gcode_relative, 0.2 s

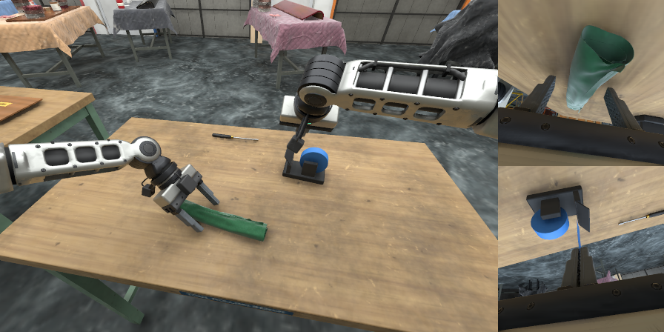R 579 -107 1028, 58 -6 -81, 16 99 4, 2. L 430 127 871, -20 -61 -76, 95 -31 0, 76. Base. Camera 123 4 1324, 73 3 -68, 5 -100 0

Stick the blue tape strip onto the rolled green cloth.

T1 G91 G1 X-9.5 Y11.3 Z-2.3 A-0.4 B0.1 C7.1 S0.0
